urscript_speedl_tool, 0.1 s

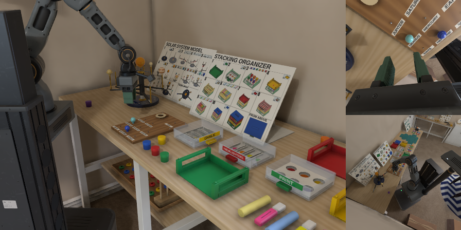R -189 409 1232, 0 100 0, -10 0 -100, 41. Base. Camera 1285, -1 37 93, 100 2 0

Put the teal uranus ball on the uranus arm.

speedl(in_tool([0.029, 0.042, 0.116, 0.00, 0.00, 0.00]), a=5)
rq_move(144)
set_base([0.000, 0.000, 0.00])
